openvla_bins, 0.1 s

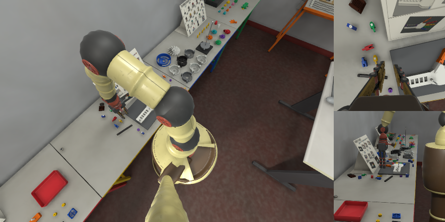R -322 23 962, 1 40 92, 71 -65 28, 28. Camera 973, 0 -41 -91

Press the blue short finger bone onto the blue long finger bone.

119 139 125 128 127 123 55
